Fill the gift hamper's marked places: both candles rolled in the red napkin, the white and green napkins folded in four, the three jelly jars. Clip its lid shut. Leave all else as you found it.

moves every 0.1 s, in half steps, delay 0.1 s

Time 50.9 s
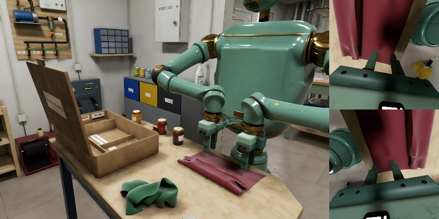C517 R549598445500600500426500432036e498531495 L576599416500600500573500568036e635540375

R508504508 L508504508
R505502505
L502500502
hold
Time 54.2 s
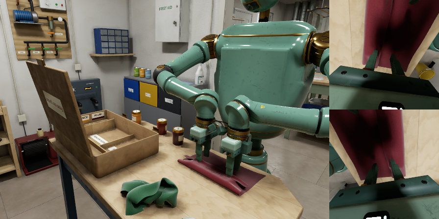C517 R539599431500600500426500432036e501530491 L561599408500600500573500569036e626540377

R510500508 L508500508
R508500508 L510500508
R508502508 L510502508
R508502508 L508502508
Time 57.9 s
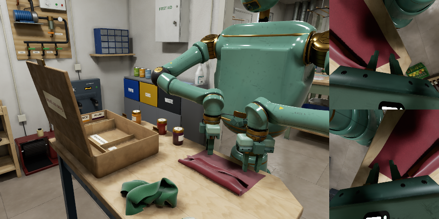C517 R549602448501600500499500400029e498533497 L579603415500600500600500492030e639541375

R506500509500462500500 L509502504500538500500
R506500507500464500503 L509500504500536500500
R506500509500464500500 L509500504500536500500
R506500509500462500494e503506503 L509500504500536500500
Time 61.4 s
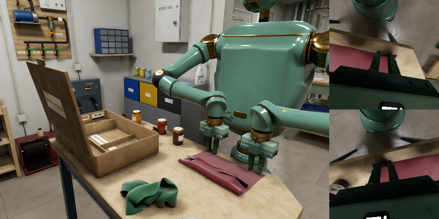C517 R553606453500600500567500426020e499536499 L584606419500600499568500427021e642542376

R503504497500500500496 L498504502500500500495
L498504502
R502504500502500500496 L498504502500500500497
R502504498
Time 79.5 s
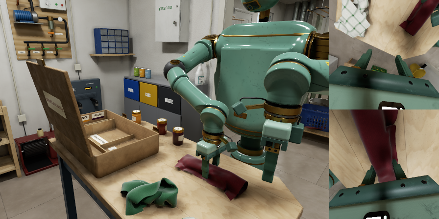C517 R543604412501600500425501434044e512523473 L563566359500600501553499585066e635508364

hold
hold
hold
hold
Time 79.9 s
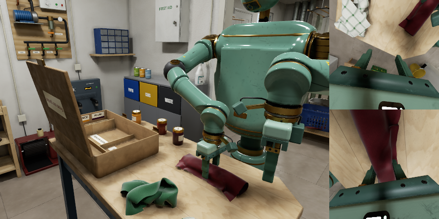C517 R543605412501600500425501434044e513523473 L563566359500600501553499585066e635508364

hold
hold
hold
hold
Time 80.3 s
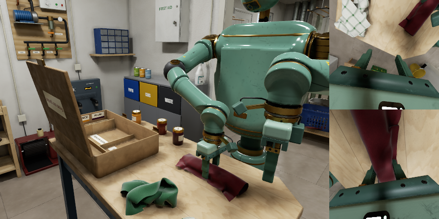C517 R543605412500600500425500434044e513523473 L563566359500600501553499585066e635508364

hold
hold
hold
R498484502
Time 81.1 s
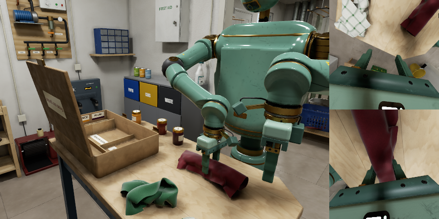C517 R542599412499600499425499434043e510519473 L563566359500600501553499585066e635508364

R497422503498500502500e484440500
R495420503498500502500
R491424506499500504500
R482436510499500504500
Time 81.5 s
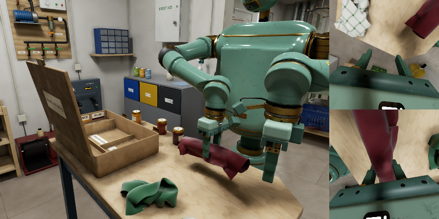C517 R541583413498600497425496434043e507508474 L563566359500600501553499585066e635508364

R471448515497500503500
R458462522497498503500
R446474526
R437484530498500502500
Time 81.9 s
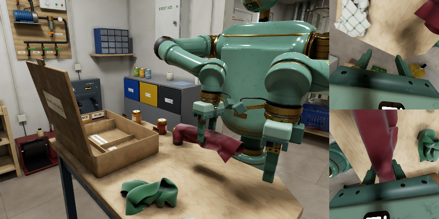C517 R536572415495600495426493434043e502500478 L563566359500600501553499585066e635508364

R430492534497500505500
R428496537
R428496537499500504500
R426496537499500504500
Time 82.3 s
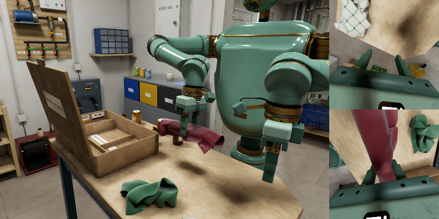C517 R521570422493600493426490433043e494499489 L563566359500600501553499585066e635508364

R426496537497500505500
R426496537497500503500
R426494537497500503500
R428496537497500505500
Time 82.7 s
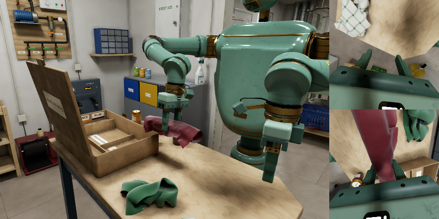C517 R506570429491599491426487434043e488499501 L563566359500600501553499585066e635508364

R428496537
R426496537499500504500
R426494537497500505500
R426496537
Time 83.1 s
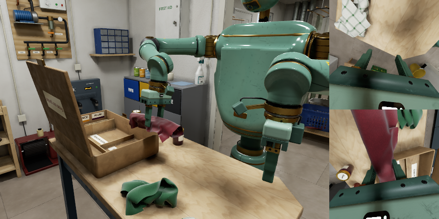C517 R490569437489599490427485434043e484500513 L563566359500600501553499585066e635508364

R426496537497500503500
R426496537497498505500
R426496537497500505500
R428496537497500505500
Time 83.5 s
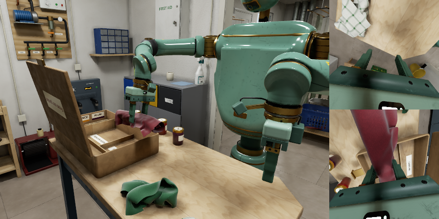C517 R474568444486598487428481433044e483501523 L563566359500600501553499585066e635508364

R428496537
R426494537497500503500
R426496537497500505500
R432496534497500505500
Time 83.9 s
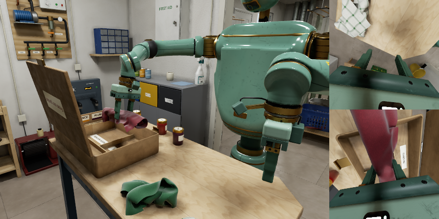C517 R459568452485598485428479434043e483502530 L563566359500600501553499585066e635508364

R441496530497500505500
R454496523
R467496516498500502500
R482496510
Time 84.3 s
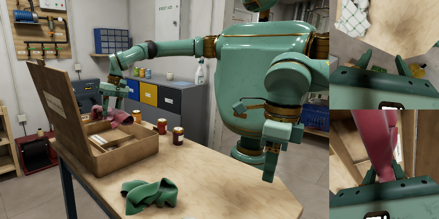C517 R446568458482597484429476434043e483503534 L563566359500600501553499585066e635508364

hold
hold
hold
hold
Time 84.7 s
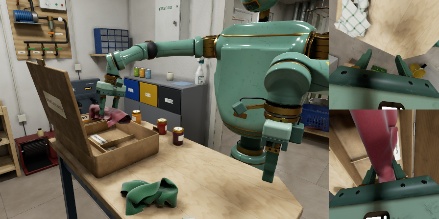C517 R444567459482597483429476434043e483504534 L563566359500600501553499585066e635508364

hold
hold
hold
hold
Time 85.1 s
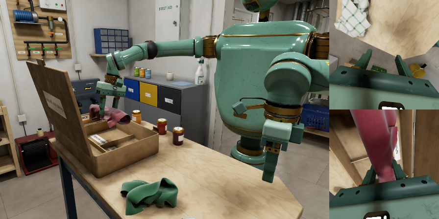C517 R444567459482597484429476434043e483504534 L563566359500600501553499585066e635508364

hold
hold
hold
hold
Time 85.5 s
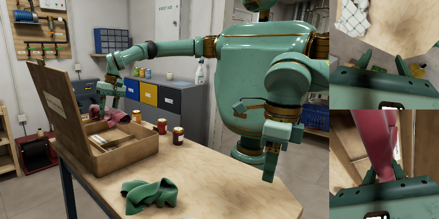C517 R444567459482597484429476434043e483504534 L563566359500600501553499585066e635508364

hold
hold
hold
hold
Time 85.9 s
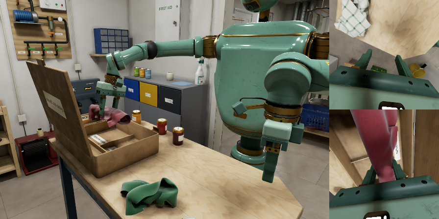C517 R444567459482597484429476434043e483504534 L563566359500600501553499585066e635508364

hold
hold
hold
hold
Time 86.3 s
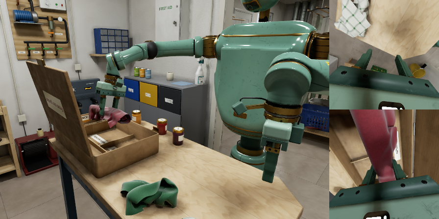C517 R444567459482597483429476434043e483504534 L563566359500600501553499585066e635508364

hold
hold
hold
hold
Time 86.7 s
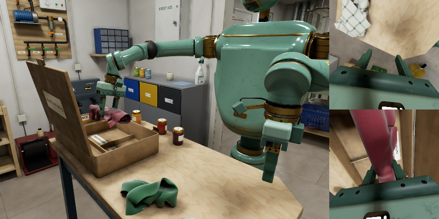C517 R444567459482597484429476434043e483504534 L563566359500600501553499585066e635508364

hold
hold
hold
hold
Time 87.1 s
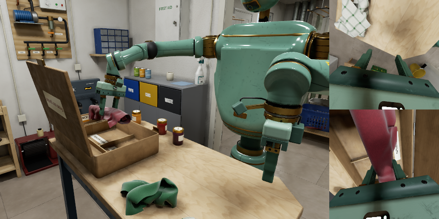C517 R444567459482597484429476434043e483504534 L563566359500600501553499585066e635508364

hold
hold
hold
hold
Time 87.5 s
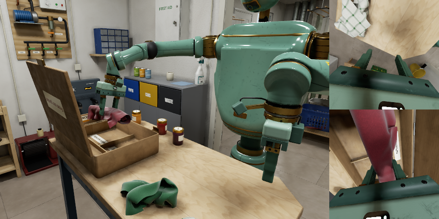C517 R444567459482597484429476434043e483504534 L563566359500600501553499585066e635508364

hold
hold
hold
hold
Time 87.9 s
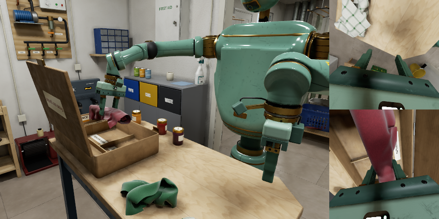C517 R444567459482597484429476434043e483504534 L563566359500600501553499585066e635508364

hold
hold
hold
B501500500
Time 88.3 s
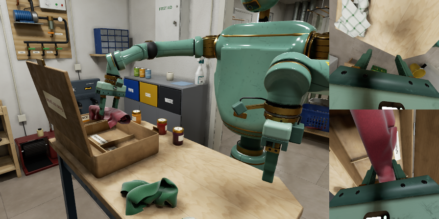C517 R444567459482597484429476434043e483504534 L563566359500600501553499585066e635508364

B503500500
B504500500
B506500500
B508500500
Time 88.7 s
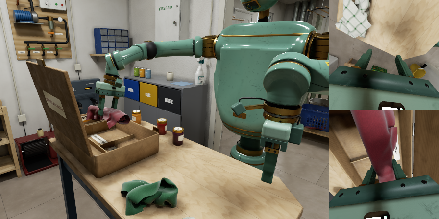C517 R443567458482597484429476434043e482504533 L562566358500600501553499585066e635508363

B509500500
B510500500
B510500500
B510500500
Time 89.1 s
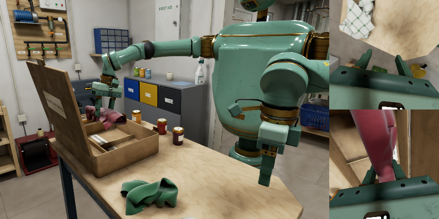C517 R440567456482597484429476434043e480504531 L559566355500600501553499585066e632508360

B510500500
B510500500
B509500500
B507500500
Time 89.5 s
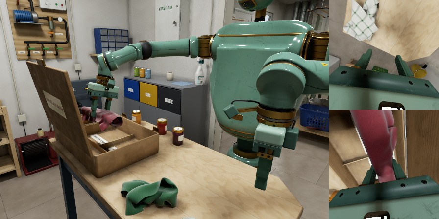C517 R437567453482597484429476434043e476504528 L556566352500600501553499585066e629508358

B505500500
B503500500
hold
hold
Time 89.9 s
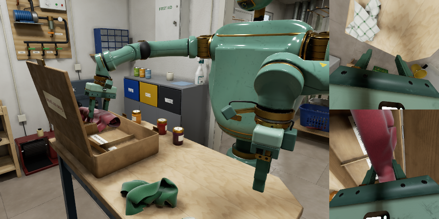C517 R435567452482597484429476434043e475504527 L555566351500600501553499585066e627508356

hold
hold
hold
R500500500500500500506
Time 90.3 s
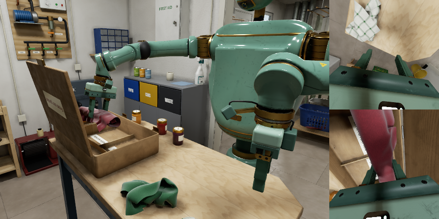C517 R435567452482597484429476434043e475504527 L555566351500600501553499585066e627508356

R498506498
R495514495
R490522492498500502500
R486528491
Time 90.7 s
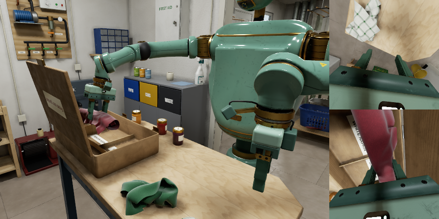C517 R434570451482597484429476434044e475504525 L555566351500600501553499585066e627508356

R483534489498500502500
R483538487
R482540485498500502500
R480538486497500503500
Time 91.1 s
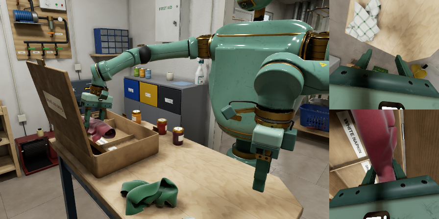C517 R431578448481597483429475434044e475508521 L555566351500600501553499585066e627508356

R483536487
R485532489
R488526490
R492518492498500502500
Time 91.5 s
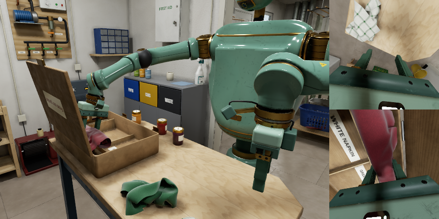C517 R427585445481596482430473434044e476513515 L555566351500600501553499585066e627508356

R495508497
R500500500
hold
hold
